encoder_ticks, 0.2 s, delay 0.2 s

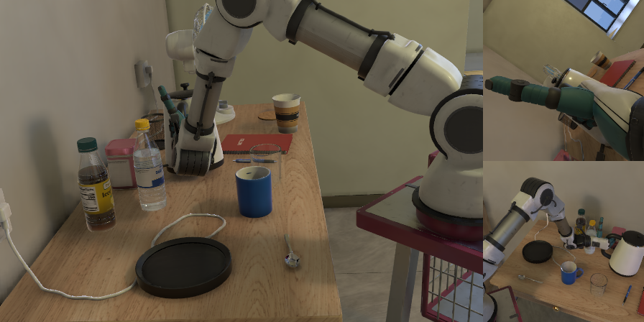R joints 66 56 -4 103 52 -76 75, 396 -834 174, 16 -99 3, -99 -16 3, 23, tips 118 2 56, 20 40 63, 5 40 64, -10 36 59. Camera 1086 288 559, -60 -72 -36, -75 66 -7
2795,2681,2008,3217,2640,1178,2899,23,118,2,56,20,40,63,5,40,64,-10,36,59

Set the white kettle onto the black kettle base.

2790,2670,2001,3224,2638,1170,2888,25,119,2,56,20,43,59,5,43,62,-11,40,58
